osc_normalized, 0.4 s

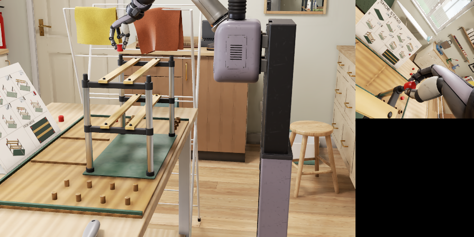R 445 116 336, 0 0 -100, 98 -17 0, 13, tips 13 27 104, 21 53 105, 5 53 105, -8 36 47. Base. Camera -18 1762 556, 15 -95 -27, -99 -16 0

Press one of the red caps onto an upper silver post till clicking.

[0.003, -0.001, -0.008, 0.000, 0.000, 0.000, 0.99, 0.000, 0.000, 0.000, 0.000, 0.000, 0.000, 0.000, 0.000, 0.000, 0.000, 0.000, 0.000, 0.000, 0.000, 0.000]
